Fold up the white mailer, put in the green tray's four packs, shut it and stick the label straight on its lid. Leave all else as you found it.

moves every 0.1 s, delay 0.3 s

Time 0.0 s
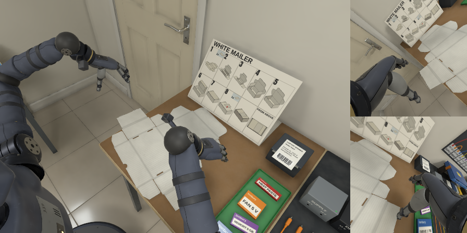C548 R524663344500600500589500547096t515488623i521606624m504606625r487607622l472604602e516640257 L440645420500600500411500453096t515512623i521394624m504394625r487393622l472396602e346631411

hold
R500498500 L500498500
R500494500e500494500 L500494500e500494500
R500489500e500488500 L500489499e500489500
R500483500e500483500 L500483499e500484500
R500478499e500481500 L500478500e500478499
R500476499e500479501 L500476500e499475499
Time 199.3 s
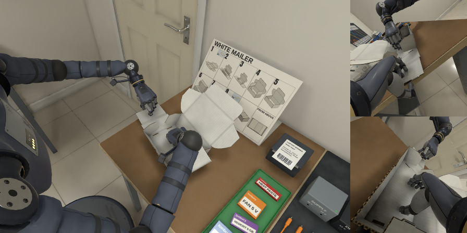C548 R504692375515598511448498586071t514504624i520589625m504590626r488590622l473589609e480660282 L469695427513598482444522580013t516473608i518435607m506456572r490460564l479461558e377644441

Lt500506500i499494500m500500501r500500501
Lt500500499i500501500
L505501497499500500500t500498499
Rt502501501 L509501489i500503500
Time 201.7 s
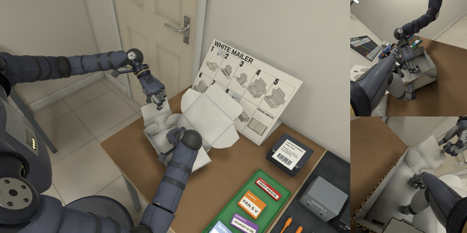C548 R504692376516598511448499586071t515504625i521589625m504590625r488590622l473589609e480660282 L479668412518595475445531578030t516484607i516422608m507456574r490460566l478461559e382638444

Rt501502500i500498500m500499500 L512488496506483507500i500494508
Rt501506500i500496500m500498500 L513490496506483507500t500506508i500495506
Rt501510500i500494500m500497500 L513492496505483507500t500506505i500494504
Rt501508500i500496500m500498500 L512494495504483507500t501505503i500495502
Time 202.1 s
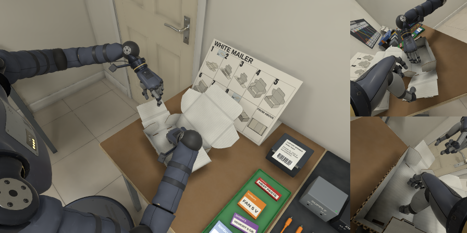C548 R504692375515598511448498585070t515504625i521590625m504590625r488590622l473589609e480660282 L479663415510599488427516567043t515493618i515413620m507456574r490460566l478461559e383633447

Rt501506500i500497500m500500501 L513497495503482506500t502505500i500496500
Rt501505500m500501500 L514499496502482506500t501506500i500496500
Rt501503501i500497501 L514501495502482505500t499507500i500495500
Ri500498501m500501500 L513502496502482505500
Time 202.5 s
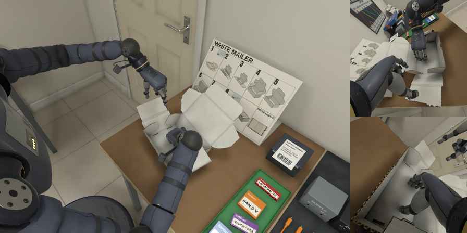C548 R504692375515598511448498586069t514505624i521590625m504587625r488590622l473590609e480660282 L483660414503600497414505550053t515499625i515406626m507456574r490460566l478461559e387630447

Rt501502501 L513503495501481505500t499505499i500496499
L514504495501481505500
L514505495501482505500t500504499i500496499
L513505496501482505500
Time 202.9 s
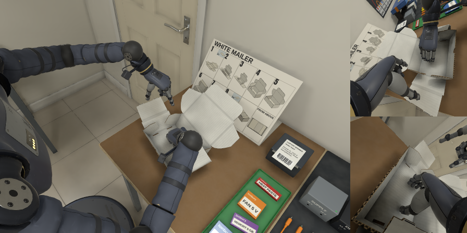C548 R504692375515598511448498586070t514504624i520590625m504588625r488590622l473590609e480660282 L487659411495600500403496522064t515507624i515399625m507456574r490460566l478461559e396630445

Rt501501500 L512506496500481504500t500502499i500497499
Ri501499500 L511506495500481504500
L510507495500482504500t500501500
L509507495500482504500
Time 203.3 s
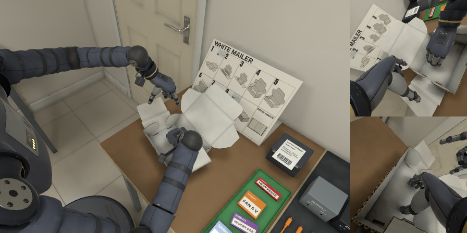C548 R504692375515598511448498585070t514504624i520589626m504589625r488590622l473590609e480660282 L491661409490599499401490498070t515511623i515396624m507456574r490460566l478461559e402630442

L507508496500483503500
L506507497500486502500
L505505499500491502500
hold
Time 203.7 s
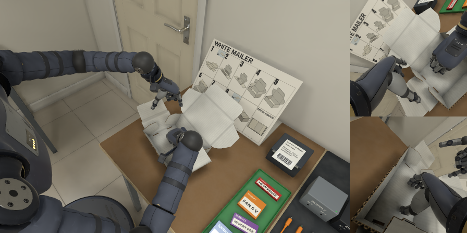C548 R504692375515598512448498586070t514504624i521589625m504589625r488590622l473590609e480660282 L494663406485599495407484468072t515512623i515394624m507456574r490460566l478461559e410631436

hold
hold
hold
L503502501
